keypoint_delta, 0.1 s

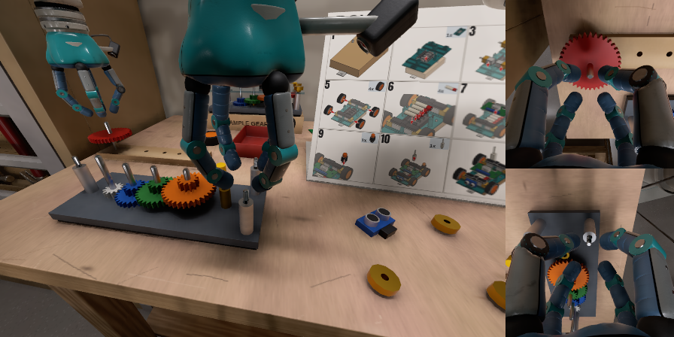R -7 90 148, 0 100 0, -81 0 -58, 30, tips 0 -22 123, 22 0 123, 0 21 124, -22 0 124. L -315 88 384, 0 100 0, 81 0 58, 27, tips 0 20 123, 21 0 123, 0 -20 123, -21 0 123. Base. Head -5 31. Camera 194, 0 52 86, 100 0 0

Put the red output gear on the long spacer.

R501500501504500502497500496t500497500i503500500m500503500r497500500 L500500500504500503496500497t500500500i500500500m500500500r500500500 B500500500 E501500
